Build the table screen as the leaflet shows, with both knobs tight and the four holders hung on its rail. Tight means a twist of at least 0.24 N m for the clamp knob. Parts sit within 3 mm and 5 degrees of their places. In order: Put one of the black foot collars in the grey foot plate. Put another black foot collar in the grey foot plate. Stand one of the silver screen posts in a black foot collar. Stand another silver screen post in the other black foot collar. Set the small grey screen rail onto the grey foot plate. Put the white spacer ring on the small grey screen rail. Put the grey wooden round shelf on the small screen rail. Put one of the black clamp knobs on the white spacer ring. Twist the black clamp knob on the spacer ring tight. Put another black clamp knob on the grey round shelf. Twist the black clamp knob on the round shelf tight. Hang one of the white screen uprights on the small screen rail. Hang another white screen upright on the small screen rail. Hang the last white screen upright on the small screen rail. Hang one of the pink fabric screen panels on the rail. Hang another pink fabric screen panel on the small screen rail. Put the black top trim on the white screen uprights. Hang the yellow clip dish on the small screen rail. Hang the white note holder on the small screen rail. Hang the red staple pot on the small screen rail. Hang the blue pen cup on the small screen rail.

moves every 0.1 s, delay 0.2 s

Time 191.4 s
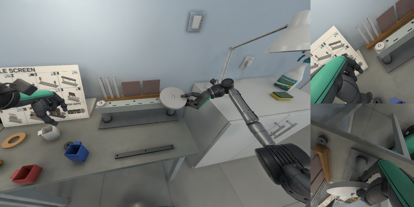C542 R542589366401497510496599488005t511531624i524549625m510554626r490543556l478542551e593575279 L414572317507600501511500401033t515486625i515419625m506457575r491460566l479461559e373535217 E492530

R500499500t510537483
hold
hold
Rt511537483m496485492
Rt510534486i494480490m496486492
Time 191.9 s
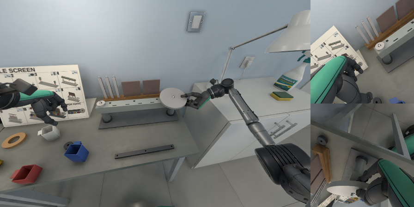C542 R542589366401497510496599488005t512531624i524549625m509554626r490543556l478542551e593575279 L414572317507600501511500401033t515486625i515419625m506457575r491460566l479461559e373535217 E492530

Rt505516495i497491496m500494497
R500499499t499500500i500499500m503500500
Rt498499500i500500499m500502500
Rt498499500i500500499m501502500
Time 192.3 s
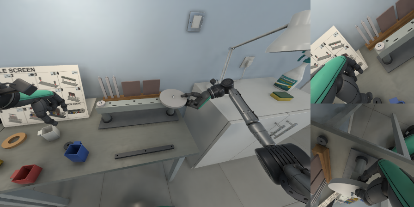C542 R542589366401497510496599488006t514531624i524551626m509553626r490543556l478542551e593575279 L414572317507600501511500401033t515486625i515419625m506457575r491460566l479461559e373535217 E492530

Rt499499499i500502500m501503500
Rt500498499i500505500m501504500
Rt501494499i502518499m499510499r500498504l500498504
Rt502489500i500524497m498514500r500499504l500499503
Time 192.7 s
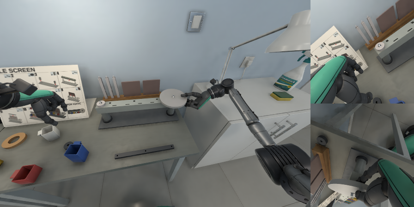C542 R542589366401497510496599488012t512527624i523550626m510557626r490543556l478542551e594576279 L414572317507600501511500401033t515486625i515419625m506457575r491460566l479461559e373535217 E492530

Rt502488500i500530495m499516500r500498507l501498506
Rt501494500i499515499m498510500r500500504l500500503
Rt501500501i500502502r500500503l500500503
Rt501503500m498501500r500500502l500500502
